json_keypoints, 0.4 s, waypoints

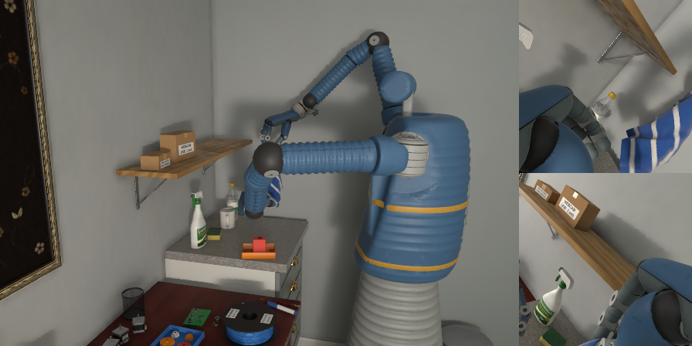R 636 -336 1310, 24 9 -97, 86 44 25, 0, tips 27 68 195, 38 90 200, 7 85 198, -22 84 193. L 610 -138 1081, -36 -88 -31, -93 38 0, 72, tips 26 -26 198, 37 -124 199, 7 -124 200, -22 -125 194. Camera 128 1709 1637, 26 -94 -21, -96 -27 0
{"right": {"points": [607.7, -347.4, 1426.5, 627.4, -340.5, 1307.9, 644.6, -331.7, 1313.0], "thumb": [27.2, 67.5, 195.4], "index": [37.6, 89.7, 199.8], "middle": [7.4, 85.3, 197.8], "ring": [-22.0, 83.9, 193.5]}, "left": {"points": [652.9, -32.3, 1118.6, 567.5, -120.8, 1081.3, 652.8, -155.3, 1081.4], "thumb": [26.5, -25.9, 197.9], "index": [36.6, -124.1, 199.4], "middle": [7.4, -123.6, 199.5], "ring": [-22.0, -124.7, 193.8]}}

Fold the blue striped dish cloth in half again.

{"right": {"points": [618.6, -350.6, 1438.7, 632.4, -340.3, 1319.6, 647.0, -327.4, 1324.1], "thumb": [29.4, 85.5, 188.4], "index": [35.9, 74.5, 194.8], "middle": [7.9, 82.2, 196.5], "ring": [-22.1, 83.8, 193.5]}, "left": {"points": [653.3, -32.0, 1118.1, 567.8, -120.5, 1080.9, 653.1, -155.1, 1081.1], "thumb": [26.6, -26.2, 197.8], "ring": [-22.0, -124.8, 193.8]}}
